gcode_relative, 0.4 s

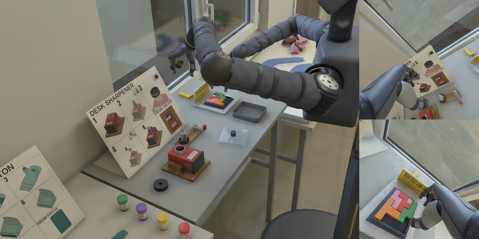R 570 -246 917, 1 1 -100, 99 -12 1, 38, tips 15 10 124, 15 83 125, 7 43 74, -10 40 66, -21 39 59. L 581 102 1174, 0 0 -100, -100 4 0, 39, tips 15 -10 125, 15 -83 126, 6 -44 74, -10 -40 66, -21 -40 59. Base. Camera -20 1270 1832, 40 -73 -55, -90 -43 -8

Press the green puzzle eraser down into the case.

T1 G91 G1 X0.5 Y-0.3 Z1.9 A-0.6 B0.3 C0.0 S38.7
T2 G91 G1 X0.0 Y0.0 Z0.0 A0.0 B0.0 C0.0 S38.3
